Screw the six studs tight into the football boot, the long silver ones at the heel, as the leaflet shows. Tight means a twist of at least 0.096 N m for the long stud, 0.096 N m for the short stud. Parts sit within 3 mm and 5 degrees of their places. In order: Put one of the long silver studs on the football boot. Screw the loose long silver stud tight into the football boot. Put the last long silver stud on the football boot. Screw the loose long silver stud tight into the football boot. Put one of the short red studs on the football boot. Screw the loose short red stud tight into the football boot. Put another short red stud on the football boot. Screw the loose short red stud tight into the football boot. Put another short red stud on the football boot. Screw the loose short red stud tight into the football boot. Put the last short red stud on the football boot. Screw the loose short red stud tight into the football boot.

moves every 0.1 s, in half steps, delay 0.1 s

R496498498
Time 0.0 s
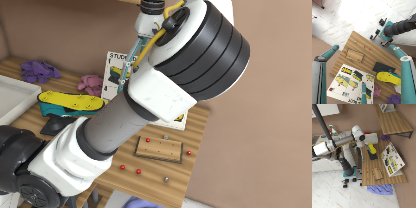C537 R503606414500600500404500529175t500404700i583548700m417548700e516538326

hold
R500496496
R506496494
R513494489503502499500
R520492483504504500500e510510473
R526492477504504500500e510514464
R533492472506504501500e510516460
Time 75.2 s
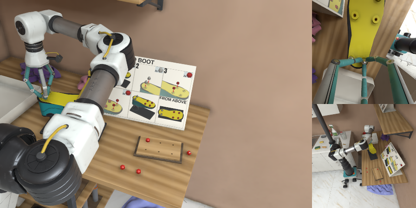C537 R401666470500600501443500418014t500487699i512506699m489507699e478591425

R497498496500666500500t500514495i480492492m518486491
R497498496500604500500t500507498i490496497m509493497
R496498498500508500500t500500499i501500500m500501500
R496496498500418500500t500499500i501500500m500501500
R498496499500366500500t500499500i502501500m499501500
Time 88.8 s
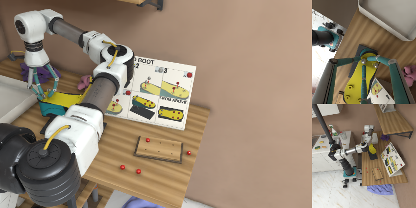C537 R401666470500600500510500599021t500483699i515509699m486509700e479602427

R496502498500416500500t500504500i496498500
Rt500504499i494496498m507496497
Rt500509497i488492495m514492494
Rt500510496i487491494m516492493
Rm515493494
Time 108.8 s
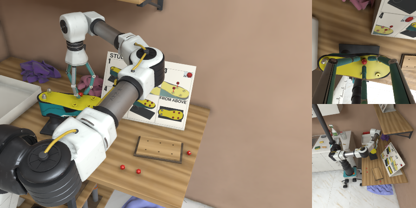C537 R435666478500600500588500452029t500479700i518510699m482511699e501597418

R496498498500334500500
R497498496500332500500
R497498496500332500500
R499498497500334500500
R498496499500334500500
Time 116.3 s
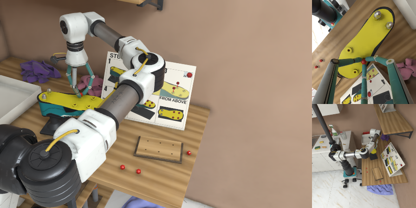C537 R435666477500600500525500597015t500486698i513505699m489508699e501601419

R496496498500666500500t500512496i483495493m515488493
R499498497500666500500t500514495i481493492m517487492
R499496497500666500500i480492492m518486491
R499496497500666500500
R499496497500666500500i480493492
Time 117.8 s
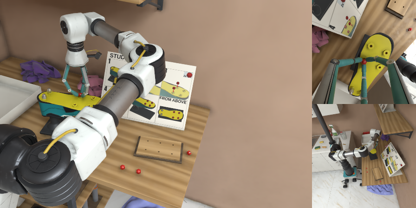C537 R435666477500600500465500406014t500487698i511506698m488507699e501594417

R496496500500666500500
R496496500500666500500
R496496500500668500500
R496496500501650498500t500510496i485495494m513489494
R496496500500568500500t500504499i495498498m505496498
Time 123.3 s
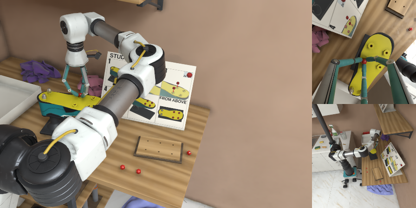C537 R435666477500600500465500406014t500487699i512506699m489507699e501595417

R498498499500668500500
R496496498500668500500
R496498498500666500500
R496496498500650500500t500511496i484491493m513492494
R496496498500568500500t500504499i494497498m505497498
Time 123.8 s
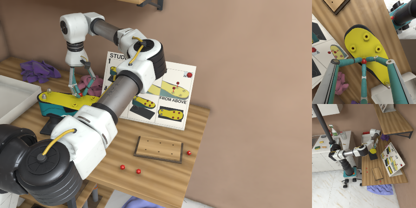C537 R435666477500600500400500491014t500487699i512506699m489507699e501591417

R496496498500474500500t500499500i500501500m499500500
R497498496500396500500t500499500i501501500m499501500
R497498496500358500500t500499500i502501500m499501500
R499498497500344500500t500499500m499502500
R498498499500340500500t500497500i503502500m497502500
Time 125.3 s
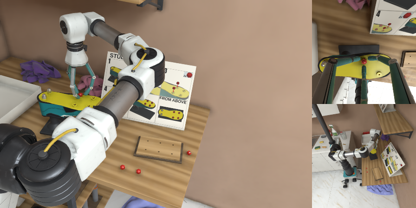C537 R435666477500600500584500446029t500480699i518510700m482510699e501597418

R498498499500338500500
R498498499500338500500
R498498499500338500500
R498498499500338500500e502508501
R496498498500338500500e502506501
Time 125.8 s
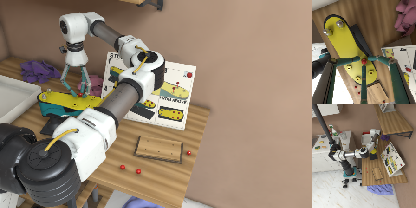C537 R435666477500600500581500559029t500480699i518510700m482510699e501600418

R496498498500338500500t500502501i497499500m502499501e502506501
R496498498500338500500t500504501i495498500m503498501e499508502
R496498498500346500500t500505500i495497500m504498500
R496498498500386500500t500506500i496497500m505497500
Rt500503499i497498499m504498499
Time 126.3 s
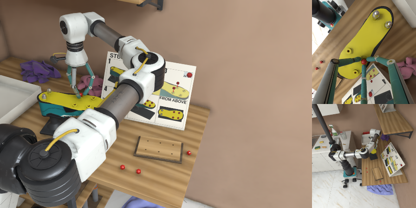C537 R435666477500600500491500600018t500485700i513507700m486508700e502601418

Rt500508497i491495496m510494496
Rt500514494i484491493m518491492
Rt500514495i484490494m518491493
Rt500511496i488493495m515493494
R498496499500508500500t500513496i485491494m517491493
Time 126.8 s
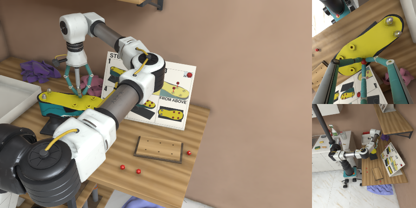C537 R435667477500600500479500598014t500487699i511506699m487507699e502602419

R498496499500548500500t500517494i480488491m523488490
R498498499500594500500i479487491
R498498499500632500500i479488491
R498498499500650500500i478490490m521486490
R498496499500656500500t500518493i476490489m522485489
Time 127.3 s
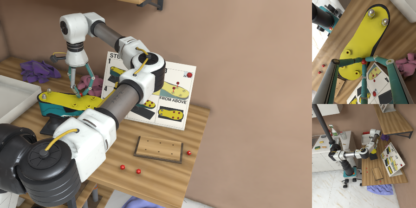C537 R435667477500600500536500593014t500487699i512505699m489508699e502601418

R498496499500658500500t500521492i473488488m525483488
R498496499500660500500t500523490i469486485m528481485e501488498
R498496499500660500500t500525490i467485484m531480484
R498496499500660500500
R499496497500660500500t500525490
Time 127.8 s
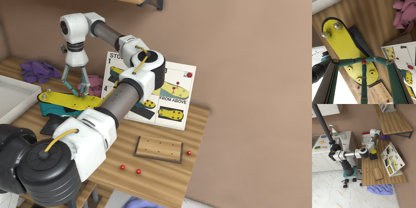C537 R435667477500600500599500513013t500488698i511505699m489508699e502599418

R499496497500660500500m531479483
R497496496500660500500
R497496496500660500500
R497496496498660499500e496484498
R497496496498660499500i466485483
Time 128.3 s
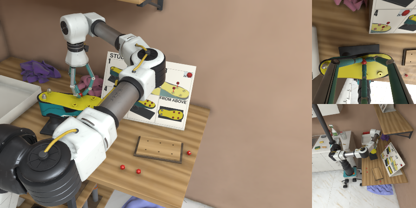C537 R435667478500600500558500419013t500488698i512505699m489508699e502597418

R497496496498660499500
R497496496500660500500
R496496498500660500500
R496496498501660498500
R495496497501660498500
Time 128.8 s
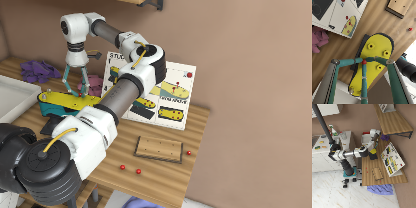C537 R436667477500600500456500410013t500488698i511506699m489508699e501594417

R495496497500662500500i466486483m531478483
R496496498500658500500e496480498
R496496498500640500500
R496496498500618500500
R496496498500592500500t500517494i474491490m522482489
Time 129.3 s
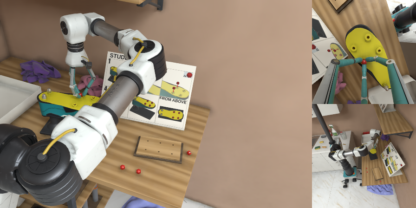C537 R435667477500600500402500481013t500488698i511505698m489508699e501591417

R496496498500570500500t500519493i471492488m523480488
R496496498500544500500t500522491i466491485m525477485
Rt500525490i464491483m528473483
Rm526472483
Ri463492483m526471483
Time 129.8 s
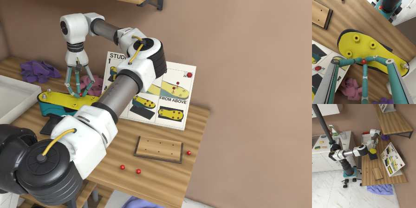C537 R435667477500600500402500520013t500488698i512503698m491510699e500590417

Rm525471483
hold
Rt500518493i472494489m520477488
Rt500506498i490498497m507492497
Rt500499500i501500500m499500500
Rt500499500i501501500m499501500
Rt500499500m498501500
Rt500499500i501502500m498501500
Rt500497500i502503500m497501500
hold
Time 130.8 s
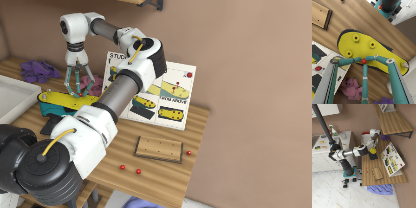C537 R435666477500600500402500520019t500484699i515505699m488512699e500589417

Ri502502500m497500500
Rt500498500i501502500m497499500
R500496496500498500500i501503500m497499500
R507480488500484500500m498499500
R519462476500466500500t500497501i502502501m497500501
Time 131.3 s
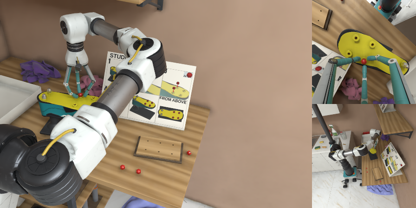C537 R435666477500600500402500520027t500480699i517509699m484511699e500589417

R539456453500444500500
R558460429500426500500i502501500m498500500
R579474406500412500500
R593486389500400500500
R602502375498390499500
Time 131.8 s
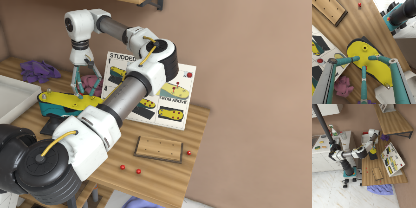C537 R446660466500600500403500477032t500478700i520511699m481511699e516588406

R609518368498384499500
R611536364499380497500e615542378
R610554366498376499500e611550368
R605574375498376499500e599560365
R598590384498376499500e586566364
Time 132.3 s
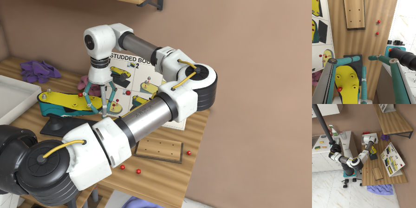C537 R468666441500600501448500415032t500478700i520511699m480511699e538596382

R585608400498380499500e565570381
R567616420498386499500e549564399
R546622438499394497500
R531620455499404497500
R518610471500416500500
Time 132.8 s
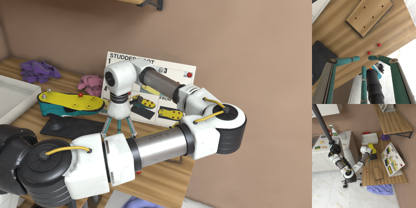C537 R482685425500600500516500401033t500478700i520511699m480511699e547606366

R509592482500432500500
R503562490500454500500
hold
hold
hold
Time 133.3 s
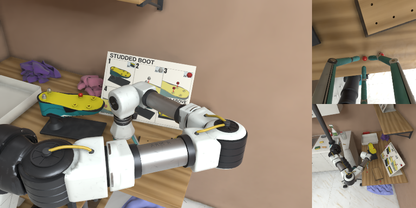C537 R485702421500600499557500418033t500478700i520511699m480511699e549613362

hold
hold
R499508497
R499518497t500501500
R499528497t500505499i494497499m506497499
R499528497t500501500i499500500m501500500
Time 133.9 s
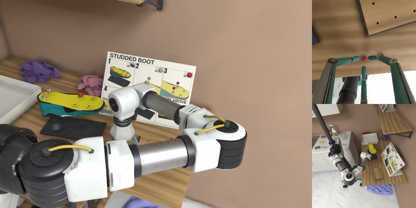C537 R485704421500600500557500418032t500478700i520511699m481511699e549614362

R498524499
R498516499t500502501i499500501m501499501
R496510498t500505500i496498500m504498500
Rt500506500m504497500
Rt500505500i496497500m505497500
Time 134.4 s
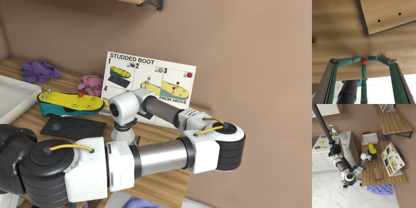C537 R485709421500600499557500418022t500484700i515509699m485509700e549616363

Ri496498500
Ri499500500m501500500
Rt500507497i492496497m508496497
Rt500513495i485491494m515491494
Rt500514494i482489492m518489492
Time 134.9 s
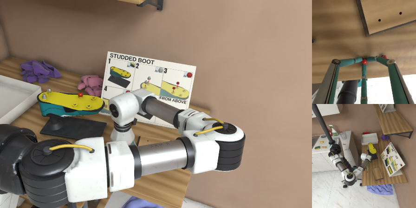C537 R485709421500600500557500418016t500488699i513508699m488508700e549616363

Rt500514495i480488491m520488491
R498496499t500514495i480487491m520488491
R498494499
R498490499
R498484499
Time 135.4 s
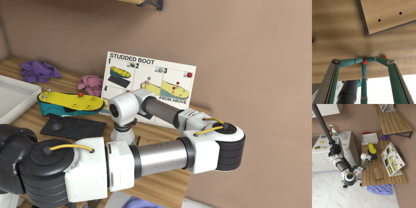C537 R485708421500600500557500418014t500489699i513508699m488507699e549616363

R499478497
R499472497e503486490
R497470496e506484489
R496476498
hold
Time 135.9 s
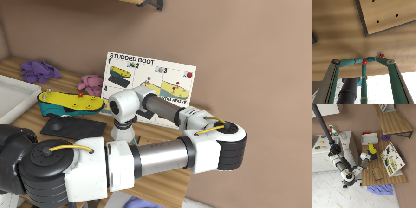C537 R485704420500600500557500418014t500489699i513508699m488507699e549613362

R498492499
hold
Ri479487491m521489491
hold
R497494501500496500500
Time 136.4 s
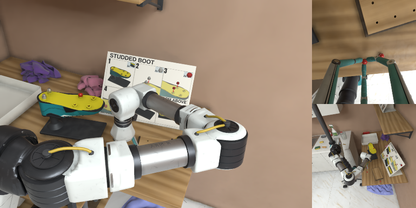C537 R485703420500600500557500418014t500489699i513508699m488507699e549613362

R495474502500478500500
R491448504500456500500
R484424512500430500500
R475408521500410500500
R462400534500390500500e483460541
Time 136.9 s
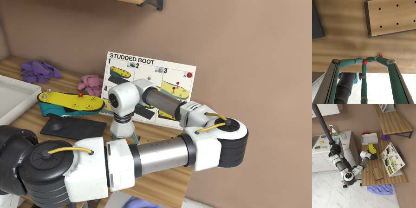C537 R484696421500600500576500434014t500489699i513508699m489507699e548610363

R446394546500378500500e476454558
R432394557500364500500e462452580
R415396566500356500500e453454593
R403402576500350500500e439458606
R395408582500346500500e430462610
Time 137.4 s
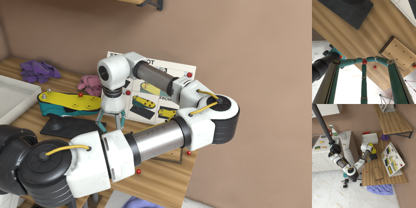C537 R473676432500600500599500515014t500489699i513508699m489507699e540601380

R388416588500346500500e416468616
R382426589500346500500e409472612
R382436589500352500500
R384448586502358501500
R394466580502370501500
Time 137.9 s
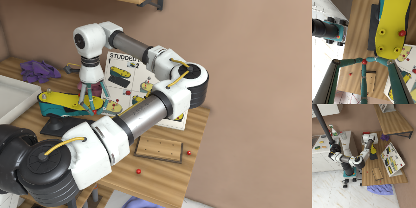C537 R451661449501600499539501592014t500489698i513508699m489507699e522595402

R405484572502380501500
R424508557500398500500
R444526545502414501500t500513496
R465526527502444501500i478488490
R484516514502468501500
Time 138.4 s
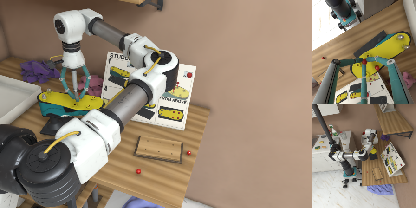C537 R435660462500600499467501594014t500489699i513507699m489507699e508597414

R494506503
hold
hold
hold
Rm522490491
R496502495500496500500
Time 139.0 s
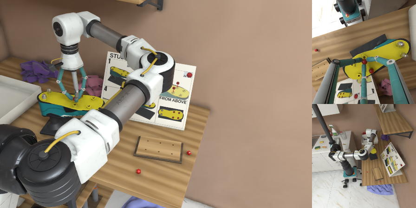C537 R434662463500600500458500591014t500488699i512508699m488507699e508598414

R493504492500490500500
R492508489500486500500
R492510489500486500500e503504499
R493510492e503504499
R496510495e503504499
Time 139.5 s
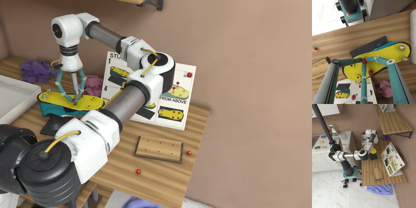C537 R433664462500600500452500588014t500488699i513508699m489507699e508599414

R496510498e503504499
R498508499
R498508499
R498508499
hold
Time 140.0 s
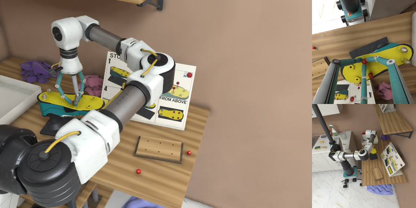C537 R433666461500600500451500587014t500488699i513508699m488507699e508599414

hold
R496498498
hold
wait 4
R496498498500548500500
R496500498500598500500
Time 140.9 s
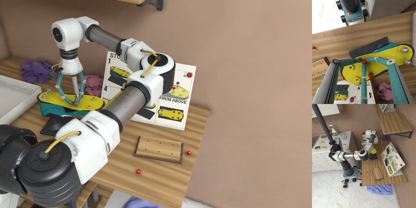C537 R433666462500600500451500587014t500488699i512508699m488507699e508599414

R495498497500640500500
R494498499500658500500
R494498499500664500500e499484497
R493500501500666500500e496480498
R493498501500666500500
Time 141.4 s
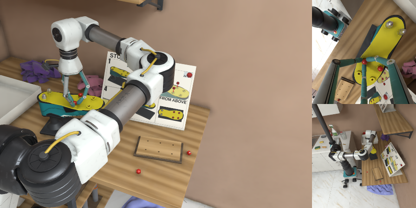C537 R433666461500600500541500591014t500488699i513507699m489507699e508597414

R495498502500666500500
R495498502500666500500
R497500501500666500500
R497500501500666500500e501478494
R497500501500668500500
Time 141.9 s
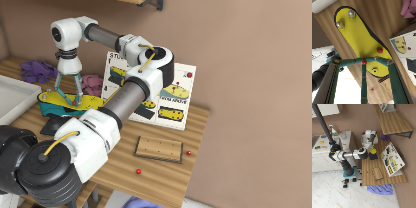C537 R433666462500600500599500514014t500488699i513507699m489507699e507594414

R498500499500668500500i478490491m522489490
R498500499501666498500
R499500497500666500500
R499500497500666500500
R499500497500666500500e498472492
